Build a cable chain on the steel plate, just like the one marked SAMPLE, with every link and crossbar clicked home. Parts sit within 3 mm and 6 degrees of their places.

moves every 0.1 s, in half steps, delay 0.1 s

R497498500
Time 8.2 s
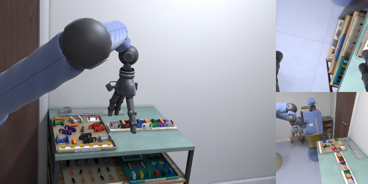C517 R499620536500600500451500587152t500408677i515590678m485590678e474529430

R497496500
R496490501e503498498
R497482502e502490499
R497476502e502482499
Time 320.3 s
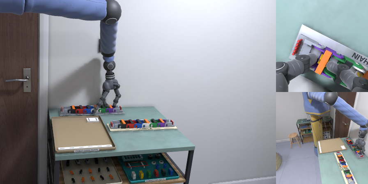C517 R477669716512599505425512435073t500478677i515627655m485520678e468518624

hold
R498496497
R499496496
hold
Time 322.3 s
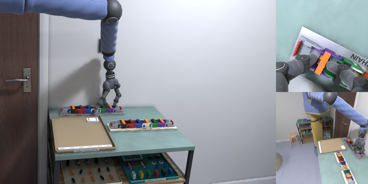C517 R477668715512599505425512435073t500478677i515627655m485520678e469517623

R497490500
R497484500
R497478500
R496476498
R494474499
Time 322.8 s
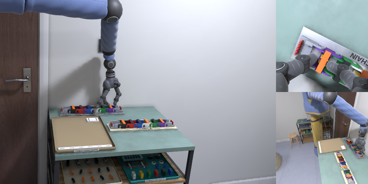C517 R477666715512599505425512435073t500478677i515627655m485520678e470515622

R494476499
R497484500
hold
R497496500
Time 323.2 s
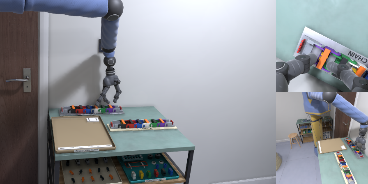C517 R477662715512599505425512435073t500478677i515627655m485520678e470513621

hold
R497494500500498500500t500481500i500468520m500522500
R499482498500490500500t500470500i500423523m500530500
R498466497498482501500t500466500i500439517m500534500
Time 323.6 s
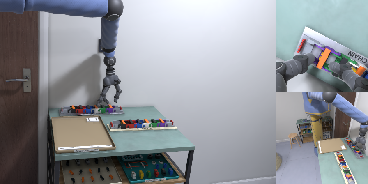C517 R477661715512599505426512434079t500468677i515608669m485531679e470513621

R498440494498464504500t500478499
R500422493496448505500e517466472
R502418493495434506500e513462475
R501436492493424508500
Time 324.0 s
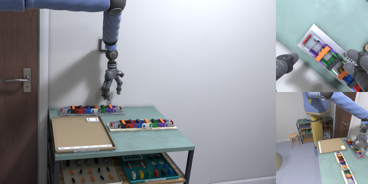C517 R477649714508599506448509415096t500440677i515559678m485558678e473505617

R504462495492420506500e498482501
R502482496491420504500e496504508
R499496496492428503500e496524511
R496498495494438502500e498528507
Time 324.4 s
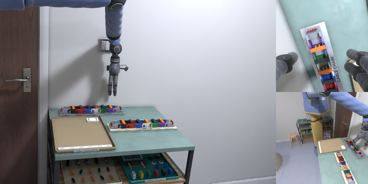C517 R478642713501600503503503400096t500440676i515559678m485558678e474500615

R498496494496456501500e498526507
R496494495496474501500
R496494498497488500500
hold
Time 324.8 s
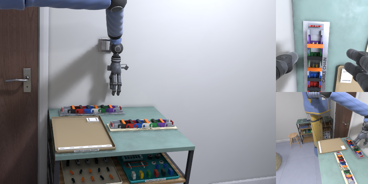C517 R478642712499600500531500405096t500440676i515559678m485558678e474502615

hold
hold
R499498496
R498496491
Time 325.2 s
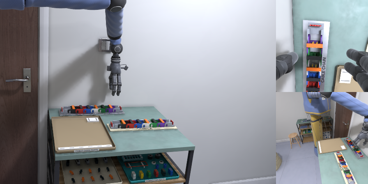C517 R478642712500600500532500405096t500440676i515559678m485558678e473502616

R498496491
hold
hold
hold
Rt500498501i500501500m500502500
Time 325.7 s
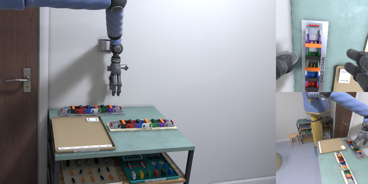C517 R478642711500600500532500405096t500440676i515559678m485558678e474502615

Rt500491503i500509502m500510502
Rt500480503i500520502m500520502
Rt500476500i500522500m500521500
R497496500t500482498i500520498m500520498
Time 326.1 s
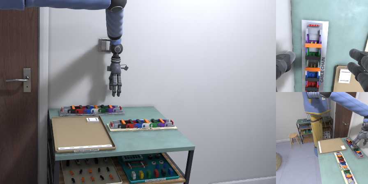C517 R478642711500600500532500405118t500429679i515569680m485570680e474502615

Rt500489498i500513498m500513498
Rt500493498
Rt500497499
hold
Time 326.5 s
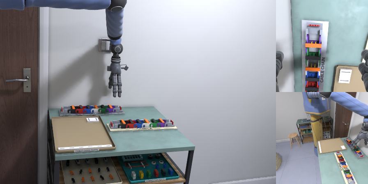C517 R478642711500600500532500405152t500409677i515590678m485590678e474502615

R493498498500504500500t500508500i500491500m500492500
R486498495500510500500t500512500i500488500m500488500
R474496492500522500500t500511500i500489500m500489500
R458494492500536500500t500508499i500490499m500490499
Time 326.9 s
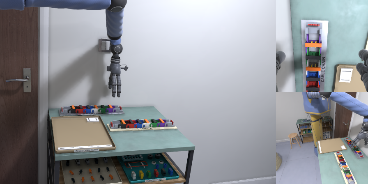C517 R477642711500600500528500404143t500416677i515582679m485582679e474503615

R442494489499550498500t500506500i500489500m500489500
R425496487497564500500t500506500i500489500m500489500
R415502487498572501500t500506500i500488500m500488500
R413510486498574501500t500507500i500489500m500489500
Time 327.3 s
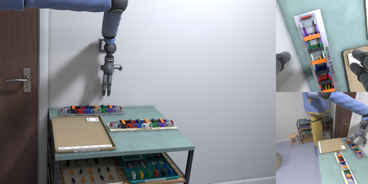C517 R466642709500600499494499400120t500426677i515568678m485569678e475506613

R415522487496574501500t500508500i500489500m500489500e491538512
R416540489497576502500t500508500i500488500m500488500
R417558488498576501500t500509500i500488500m500488500
R419576479498574501500t500509499i500488493m500488494
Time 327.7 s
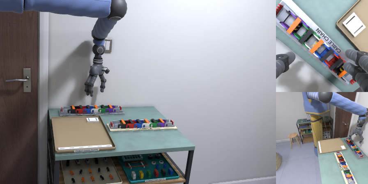C517 R449647707498600498443498418097t500435677i515554678m485554678e475514613

R423576481500568503500t500509500i500488488m500488488
R433564485500558503500t500509500i500488484m500488484
R450542490500544503500t500510498i500489488m500489488
R465522494500528500500t500511492i500490494m500490494
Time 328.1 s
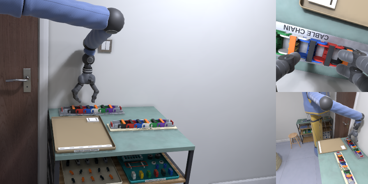C517 R434662703497600498411496455068t500446677i515537666m485537666e473529614

R482508496500516500500t500512486i500491498m500490498
Rt500512485i500495500m500494499
R497496500t500511490i500495500m500495500
Rt500508495m500497500e498496504
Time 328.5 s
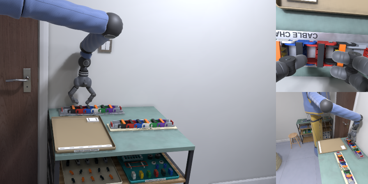C517 R429666702496600499405496469041t500462663i515526660m485526660e472533614

Rt500506499
Rt500505500
Rt500506500
R499504498t500504499i500498499m500498499
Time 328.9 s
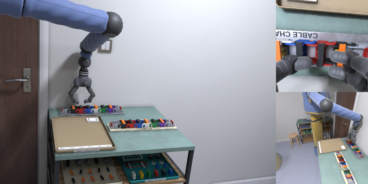C517 R429666703496600499405496468029t500472659i515523660m485523660e472532615

R500516500t500501500i500499500m500499500
R497526500t500502499i500497499m500497499
R497528500t500501500i500501500m500501500
R496522498
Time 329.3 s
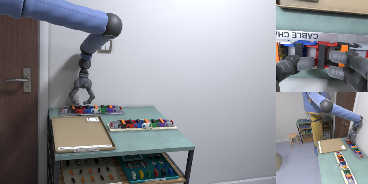C517 R429669703496600499405495468024t500475658i515522660m485521660e471534615

Rt500500501
hold
R499496498
hold
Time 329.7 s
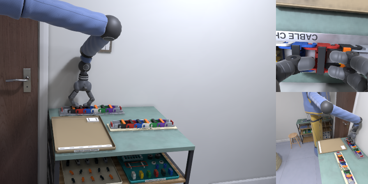C517 R429672703496600499405495468024t500476659i515523660m485523660e471536615

hold
Rt500505500i500496500m500496500
Ri500495500m500495500
Rt500505500m500495500
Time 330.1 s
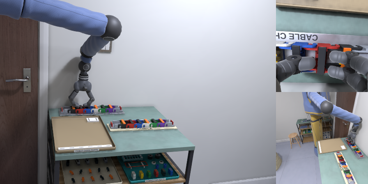C517 R429672702496600499405495468020t500479659i515521660m485521660e471536615

Rt500503500i500495500m500495500
Rt500503500i500495500m500495500
Rt500503500i500495500m500495500
Rt500503500i500495500m500495500
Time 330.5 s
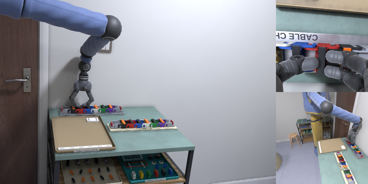C517 R429672702496600499405495468009t500483659i515515660m485515660e471536615

Rt500504500i500495500m500495500
Rt500500499i500500499m500499500
R497498500t500502498i500499499m500498499
Rt500504497i500498498m500497498
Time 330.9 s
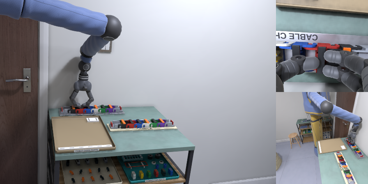C517 R429672702496600499405496468007t500483659i515513660m485513661e471536615

Rt500505497i500497498m500497497
hold
Rt500506497i500496499m500495498
hold
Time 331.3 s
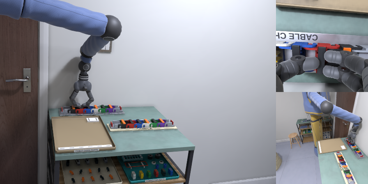C517 R429672702496600499405495468007t500484659i515513660m485513660e471536615

Rm500495498
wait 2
R497500500
hold
R498504501
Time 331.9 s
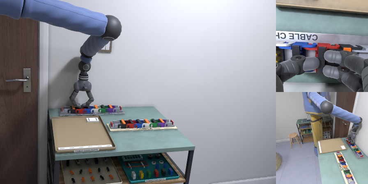C517 R429672702496600499405496468007t500484659i515513660m485513661e471536615

R498506501
R498508501
R498510501
R498512501
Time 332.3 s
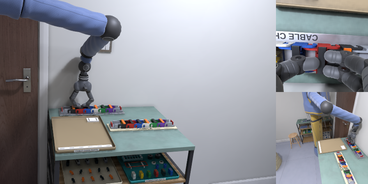C517 R429673702496600499405496468007t500484659i515513660m485513660e471537615

R498514501
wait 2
R497508500t500502499i500497499m500497499
R497502502t500500501i500499500m500499500
R497500502t500498500i500501500m500501500
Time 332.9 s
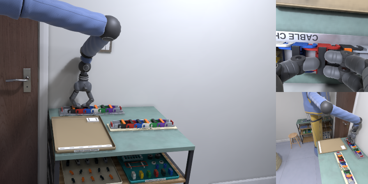C517 R429673702496600499405495468007t500484658i515514660m485514660e471537615

R497498500t500497500i500503500m500503500
R497494500t500495500i500505500m500505500
R494486499t500492501i500509501m500509501
R494476499
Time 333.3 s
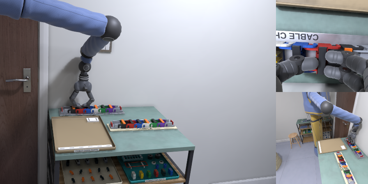C517 R429673703496600499405495468012t500481658i515516659m485516659e471537615

R496468498t500497500i500504500m500504500
R498454497i500501500m500501500
R498442497e509466496
R497446500
